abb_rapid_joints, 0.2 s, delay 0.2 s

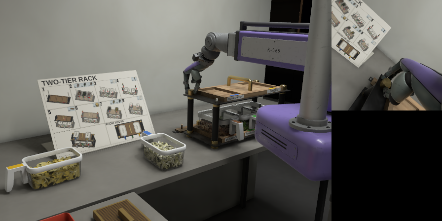R joints -20 91 24 4 -54 -6, 619 238 1000, -1 1 -100, 90 43 0, 16, tips 6 34 120, 25 62 123, 6 68 124, -8 29 69, -17 30 59. Torso joints 692. Base. Camera -608 609 1274, 94 -20 -27, -21 -98 0
MoveAbsJ [-20.0,91.0,24.5,4.5,-54.2,-6.4], vmax, fine, tool0;
g_MoveTo 16.4;
Set_thumb [5.9,34.0,119.6];
Set_index [25.2,62.4,122.7];
Set_middle [6.4,68.2,123.6];
Set_ring [-8.0,28.8,69.0];
Set_little [-16.6,30.1,59.0];
Set_torso [692.5];
Set_base [0.0,0.0,0.0];

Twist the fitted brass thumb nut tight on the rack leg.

MoveAbsJ [-25.6,91.0,22.2,-17.5,-57.3,29.8], vmax, fine, tool0;
g_MoveTo 0.0;
Set_thumb [24.8,61.5,106.1];
Set_index [21.2,44.4,116.7];
Set_middle [5.0,42.1,110.7];
Set_ring [-8.0,27.8,65.0];
Set_little [-16.6,31.1,57.0];
Set_base [0.0,-0.2,0.0];
